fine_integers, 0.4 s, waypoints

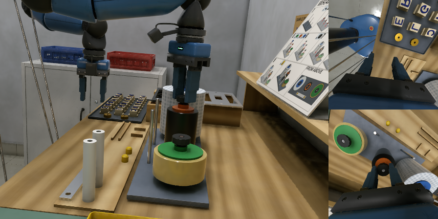R 535 -144 165, 0 0 -100, -66 75 0, 33. L 246 105 83, -1 1 -100, 99 10 -1, 52. Base. Camera 525 -860 303, -5 97 -24, 99 7 8
53538,-14425,16488,11007,-29395,-50,3314,24639,10516,8326,-21014,-23229,-5,5215,0,0,0

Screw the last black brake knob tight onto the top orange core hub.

53624,-14357,16554,-2807,-31290,89,0,24662,10557,8341,-21031,-23194,13,5215,2,-16,-1
